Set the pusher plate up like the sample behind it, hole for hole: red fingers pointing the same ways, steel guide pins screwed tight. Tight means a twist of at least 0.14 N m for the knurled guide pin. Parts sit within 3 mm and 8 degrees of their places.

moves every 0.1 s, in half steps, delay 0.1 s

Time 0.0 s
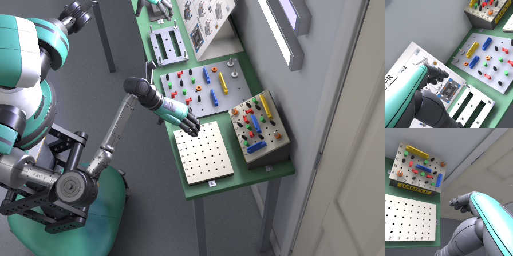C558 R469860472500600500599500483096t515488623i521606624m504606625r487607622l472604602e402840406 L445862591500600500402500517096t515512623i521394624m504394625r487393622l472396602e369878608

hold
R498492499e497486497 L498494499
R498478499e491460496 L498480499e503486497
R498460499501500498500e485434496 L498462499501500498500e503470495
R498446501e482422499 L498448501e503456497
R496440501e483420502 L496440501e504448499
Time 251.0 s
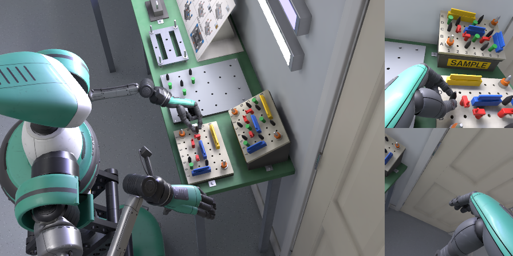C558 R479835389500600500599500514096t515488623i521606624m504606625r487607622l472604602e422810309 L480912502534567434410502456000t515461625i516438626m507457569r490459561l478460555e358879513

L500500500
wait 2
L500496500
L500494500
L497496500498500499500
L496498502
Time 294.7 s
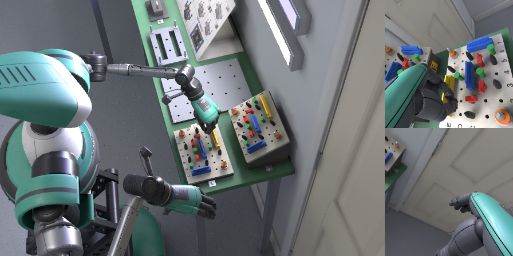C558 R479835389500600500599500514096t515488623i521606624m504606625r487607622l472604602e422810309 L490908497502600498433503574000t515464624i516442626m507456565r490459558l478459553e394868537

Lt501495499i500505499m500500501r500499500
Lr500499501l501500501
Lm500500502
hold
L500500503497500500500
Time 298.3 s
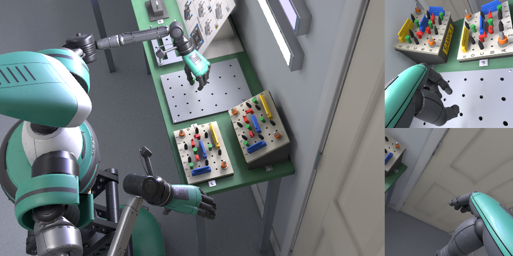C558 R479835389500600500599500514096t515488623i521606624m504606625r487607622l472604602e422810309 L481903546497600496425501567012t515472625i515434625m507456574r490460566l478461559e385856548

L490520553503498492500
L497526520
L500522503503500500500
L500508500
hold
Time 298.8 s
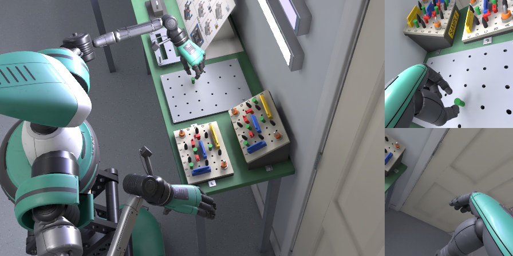C558 R479835389500600500599500514096t515488623i521606624m504606625r487607622l472604602e422810309 L478907559503600498424504565012t515472625i515434625m507456574r490460566l478461559e384856548

hold
L498512499
L500524497t500496500i500502500
L500526497t500494500i500504500
L501518498t500494500i500504500
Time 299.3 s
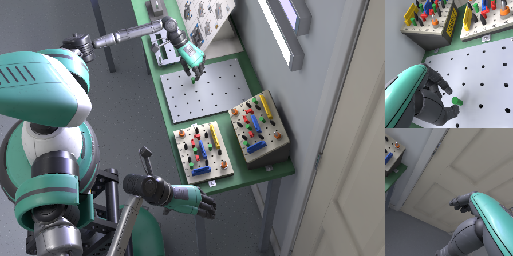C558 R479835389500600500599500514096t515488623i521606624m504606625r487607622l472604602e422810309 L478910559503600498424503565011t515471625i515434625m507456574r490460566l478461559e384857548

Lt500494500i500505500
L500502500t500495500i500505500
Lt500499500i500501500
Lt501495498i501505498m500500499r500500499
Lt500493497i501506497m500500497r500500497l501500497
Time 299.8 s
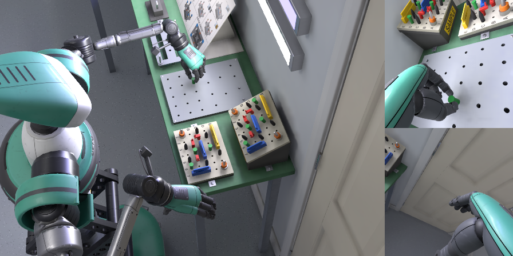C558 R479835389500600500599500514096t515488623i521606624m504606625r487607622l472604602e422810309 L478912559503600498424503565003t515466625i515439626m507456574r490460566l478461559e384858547

L500488503t500491497i501508498
L499474502m500500497r500500497
L501458498t501492498m500500497r500500497l501499498
L500454490m500500497l500499498
L505460466501500496500t501494498i501506498m500500497r500499497l500499498
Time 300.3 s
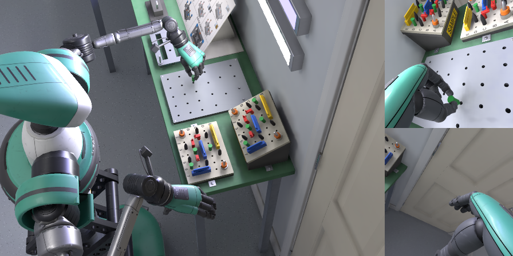C558 R479835389500600500599500514096t515488623i521606624m504606625r487607622l472604602e422810309 L478908559503600499424503565002t515464624i515439626m507456570r490460562l479461556e383856548

L509474439503500490500t501495499i501505499m500500497
L513490407503500487500m500500499r500499499
L518496388501500488500
L521498377500500493500r500500501l500500501
L522498376
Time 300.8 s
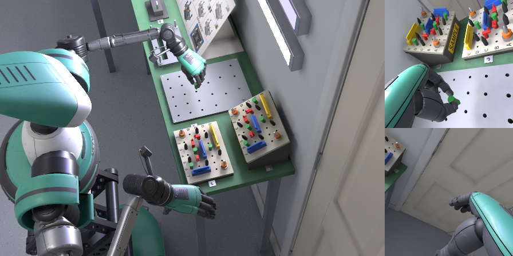C558 R479835389500600500599500514096t515488623i521606624m504606625r487607622l472604602e422810309 L481902542510599501425508565002t515465625i516439626m507456567r490459559l479460554e378858547

L522500376499500502500
L522502379497500508500
L523508391497500510500
L519516409496500512500
L510522440
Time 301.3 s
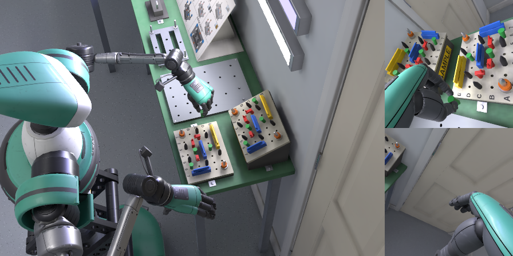C558 R479835389500600500599500514096t515488623i521606624m504606625r487607622l472604602e422810309 L487903511507600500424505565002t515465625i516439626m507456567r490459560l478460555e385864542

L505522471498500503500t501494498i501507498
L500516490499500502500t500494498i500506498
Lt500495499
hold
hold
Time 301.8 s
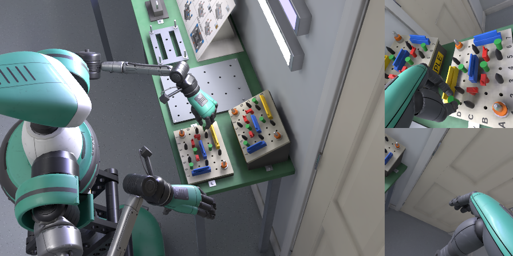C558 R479835389500600500599500514096t515488623i521606624m504606625r487607622l472604602e422810309 L488907502503600498424503565002t515465625i515439626m507456568r490459560l478460555e389867539

L499500502
L499504502498500499500
L497506500
L498506499498500499500
L500504500
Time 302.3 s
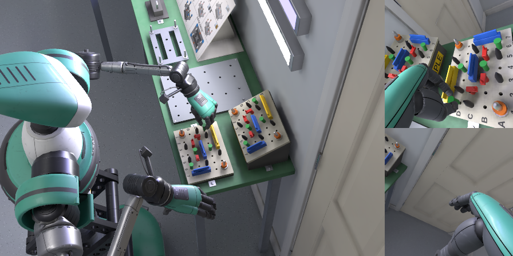C558 R479835389500600500599500514096t515488623i521606624m504606625r487607622l472604602e422810309 L488908503503600498424504565002t515465625i515440626m507456568r490459560l478460555e388867539

L500504500
L500506500
L500508500
L500510500
L500508500
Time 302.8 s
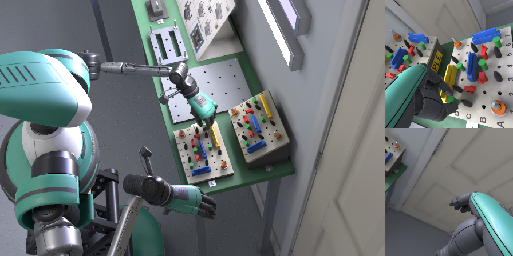C558 R479835389500600500599500514096t515488623i521606624m504606625r487607622l472604602e422810309 L488909503503600497424504565002t515465625i515440626m507456568r490459560l478460555e388867538

hold
L500502500
hold
hold
L500500500500502500500t500497499i500502499
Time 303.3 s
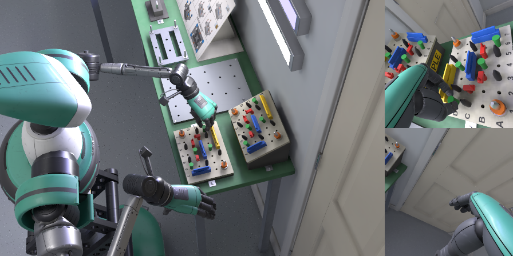C558 R479835389500600500599500514096t515488623i521606624m504606625r487607622l472604602e422810309 L488911503504600497424504565002t515465625i515440626m507456568r490459560l478460555e388868538

Lt500501500i500500501
L500500500500502500500i500499500
Lt500502500i500499500
Lt500502500i500498499
L502496501t500503500i499497500
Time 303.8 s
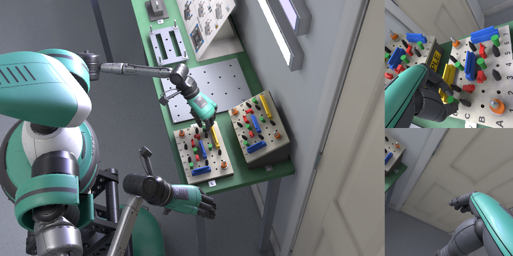C558 R479835389500600500599500514096t515488623i521606624m504606625r487607622l472604602e422810309 L488911502503600497425504566004t515467625i515438626m507456568r490459560l478460555e388868538

L502482501t500506500i499495500m500500502r500500502l500500502
L499462502t500504500i500497500m500501504e502496504
L495432504502494501500i500499500
L487406507503488502500m499501503r500500502l500500502
L471390521503484502500t500506500i500495500m499500502
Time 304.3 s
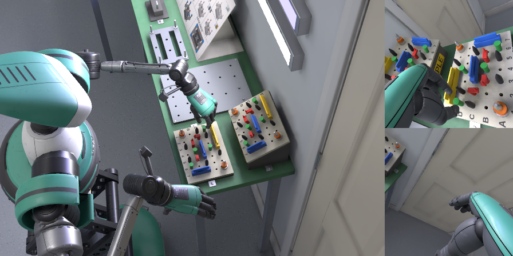C558 R479835389500600500599500514096t515488623i521606624m504606625r487607622l472604602e422810309 L488903503503600498424504565011t515472625i515434626m507457571r490459562l478460557e388867539

L453396535502484504500t500511500i500489500m500500502r500500502
L435424549502484504500t500513500i500487500m500499502r500500502e443462532
L426454554502486504500t500509499l501501501e427472520
L440484542500490503500r500501501e435486506
L462504526r500501501
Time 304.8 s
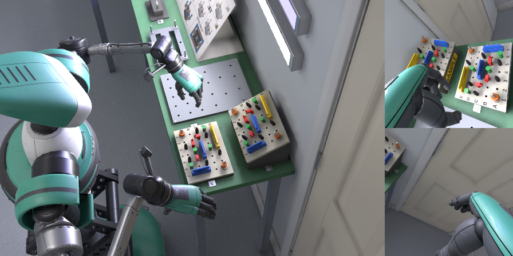C558 R479835389500600500599500514096t515488623i521606624m504606625r487607622l472604602e422810309 L475882512502600500416502554030t515484625i515422626m506456574r490459565l478460558e378858547

L485508513
L495506506500500503500
hold
hold
hold
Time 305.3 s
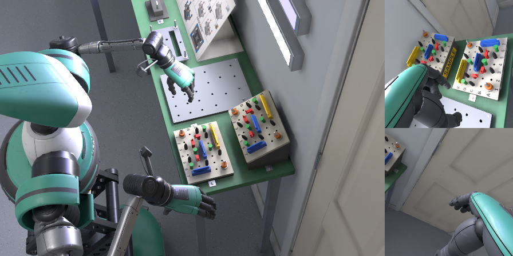C558 R479835389500600500599500514096t515488623i521606624m504606625r487607622l472604602e422810309 L470882516501600500415501552032t515485624i515421626m506456574r490460566l479461559e372857546

hold
hold
hold
hold
hold
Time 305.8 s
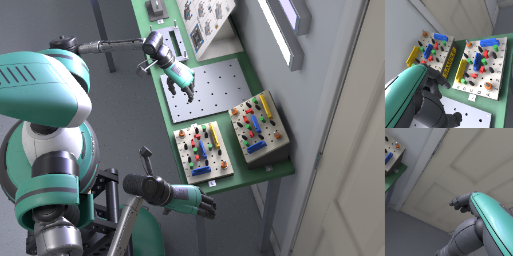C558 R479835389500600500599500514096t515488623i521606624m504606625r487607622l472604602e422810309 L470882516501600500415500552032t515485624i515421626m506456574r490460566l479461559e372857546

hold
hold
hold
hold
hold
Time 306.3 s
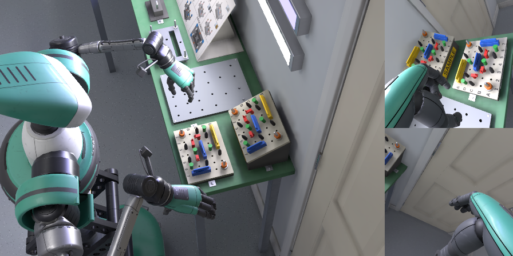C558 R479835389500600500599500514096t515488623i521606624m504606625r487607622l472604602e422810309 L470882516501600500415500552032t515485624i515421626m506456574r490460566l479461559e372857546

done
